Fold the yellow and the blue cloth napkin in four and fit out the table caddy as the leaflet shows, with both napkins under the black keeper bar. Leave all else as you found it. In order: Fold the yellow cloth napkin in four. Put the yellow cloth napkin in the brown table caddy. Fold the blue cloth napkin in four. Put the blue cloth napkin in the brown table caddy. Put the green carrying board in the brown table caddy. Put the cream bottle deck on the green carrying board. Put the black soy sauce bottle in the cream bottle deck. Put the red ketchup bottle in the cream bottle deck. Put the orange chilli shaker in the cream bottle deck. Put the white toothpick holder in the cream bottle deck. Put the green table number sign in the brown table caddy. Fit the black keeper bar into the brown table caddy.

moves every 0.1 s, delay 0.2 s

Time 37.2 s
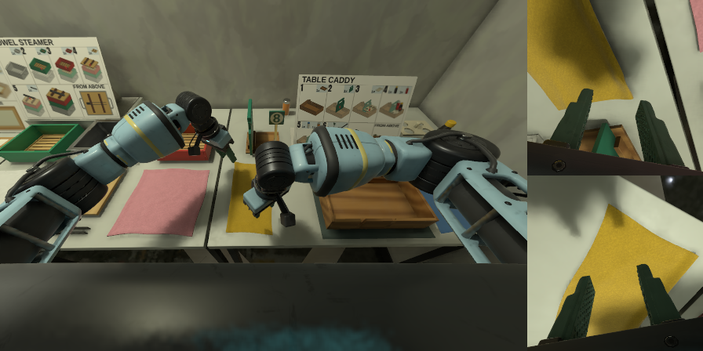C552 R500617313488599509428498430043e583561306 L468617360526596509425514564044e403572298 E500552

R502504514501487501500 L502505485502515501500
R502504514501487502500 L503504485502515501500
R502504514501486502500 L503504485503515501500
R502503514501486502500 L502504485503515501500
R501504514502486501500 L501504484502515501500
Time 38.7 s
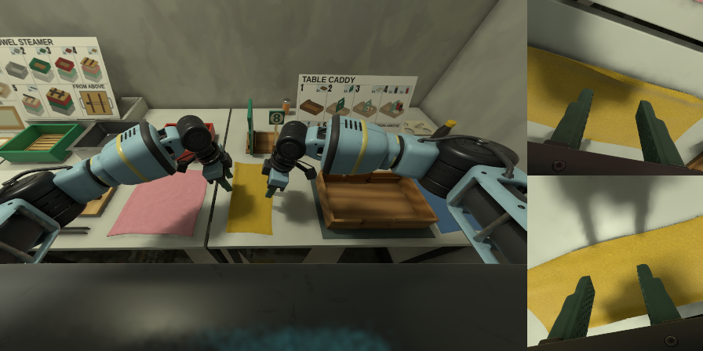C552 R503624335476597501496500400043e587562305 L471623337524597501496500600044e395574292 E500552

R501501503500497500500 L501501496
L500500499500501500500
hold
hold
R499503500500500500504 L501503500
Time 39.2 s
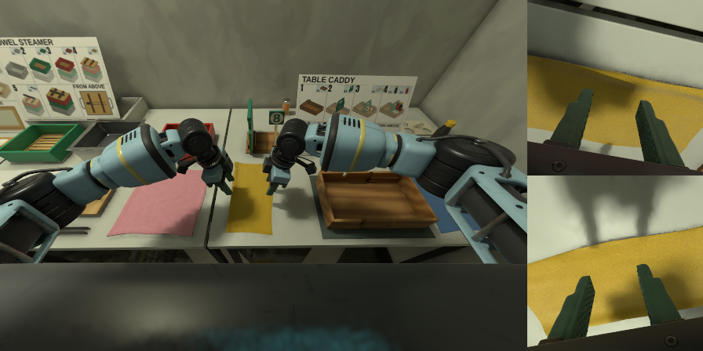C552 R504624335476597500500500400043e587562305 L471623335525597501500499600044e395575291 E500552

R499506500500500500503 L502506500500500500505
R498510500 L503510501
R498512501 L505513502
R499514500 L506515502
R499513499 L505515502500499501500
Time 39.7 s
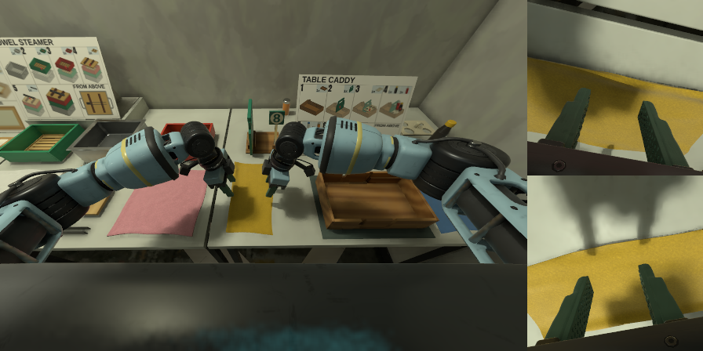C552 R503629336476597500500500400046e586564305 L473628336525597500500500600049e396577291 E500552

R499510500 L503510501
R499507500500500500505 L502506501500500500500
hold
R500501500500500500497
hold
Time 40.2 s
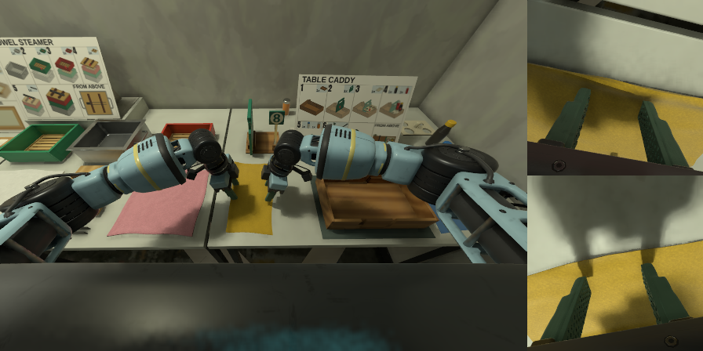C552 R502633335476597500500500400051e585567304 L475632337524597500499500600049e398579292 E500552

hold
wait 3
R500501500 L500502500
R500503500 L500503500
R499505500 L501505500
R499505500 L501505500
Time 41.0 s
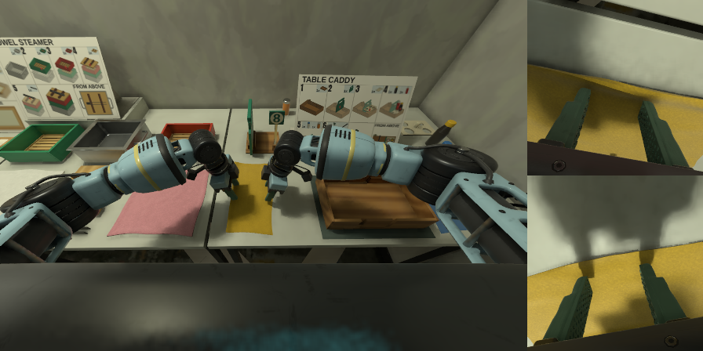C552 R503633336476597500500500400048e585567304 L474633337524597500499500600049e398579292 E500552

R500505501 L500505500
R501505501 L500505500
R500505500500501500500 L500505500
R500505500 L500504500
R500500500500500500500 L500500500
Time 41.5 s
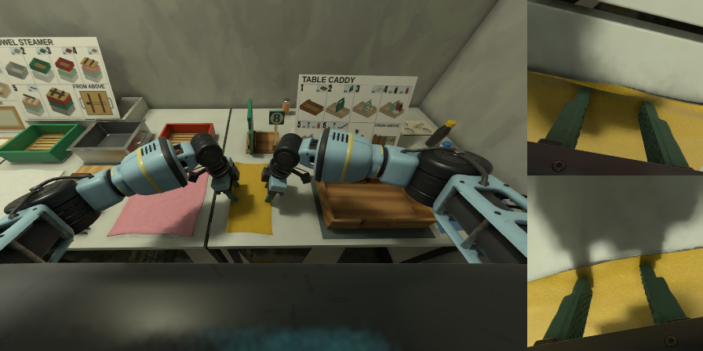C552 R502636336476597500500500400048e584568304 L475635337524597501499500600049e399580291 E500552

hold
hold
hold
hold
hold
R501501500
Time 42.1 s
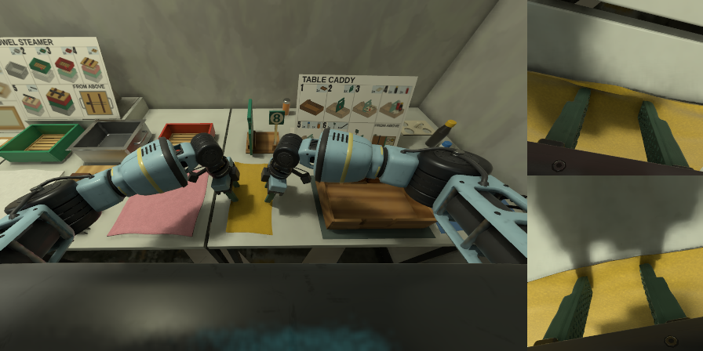C552 R502635336476597500500500400048e584568304 L475635336524597500499500600049e399580291 E500552

R500502500 L500502500
R500503500 L500503500
R500504500 L501504500500500500497
L501505500500500500490
L500504500
R499504500500500499494 L499504501500500500504
hold
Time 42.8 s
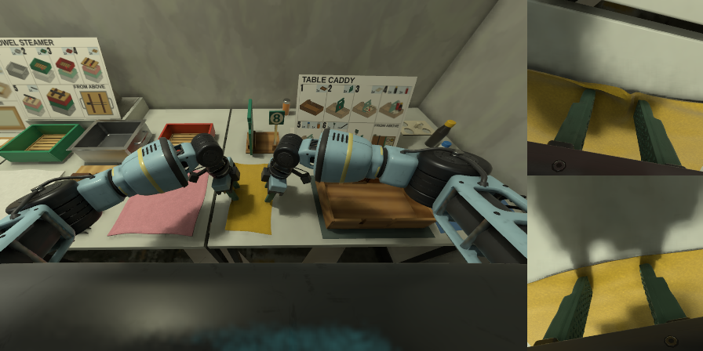C552 R502636336475597500500500400048e584569304 L475636337524597501499500600039e399580292 E500552

R500504500
hold
R500503501500500500495 L500504500500500501494
hold
R500504500
